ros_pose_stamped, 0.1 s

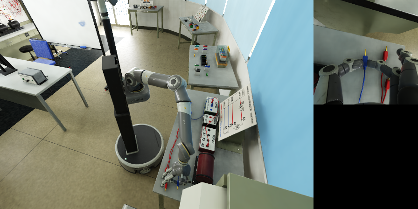R 181 -719 36, -22 -31 -92, -91 41 8, 7, tips 0 -18 157, 30 95 176, 0 13 160, -30 99 175. Base. Camera -4 -1007 1062, 16 70 -70, 97 -25 -3
pose: {position: {x: 0.1812, y: -0.7191, z: 0.0362}, orientation: {x: 0.537, y: -0.821, z: 0.069, w: 0.181}}
gripper: {position: 0.0075}
thumb: {thumb_x: 0.0000, thumb_y: -0.0182, thumb_z: 0.1571}
index: {index_x: 0.0303, index_y: 0.0949, index_z: 0.1762}
middle: {middle_x: 0.0000, middle_y: 0.0125, middle_z: 0.1597}
ring: {ring_x: -0.0303, ring_y: 0.0987, ring_z: 0.1751}
base: {forward: 0.0000, left: 0.0000, turn_left: 0.000}

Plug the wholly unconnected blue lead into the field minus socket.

pose: {position: {x: 0.1982, y: -0.6985, z: 0.0618}, orientation: {x: 0.529, y: -0.831, z: 0.055, w: 0.164}}
gripper: {position: 0.0000}
thumb: {thumb_x: 0.0000, thumb_y: -0.0127, thumb_z: 0.1545}
index: {index_x: 0.0303, index_y: 0.0950, index_z: 0.1761}
middle: {middle_x: 0.0000, middle_y: 0.0030, middle_z: 0.1543}
ring: {ring_x: -0.0303, ring_y: 0.0978, ring_z: 0.1751}
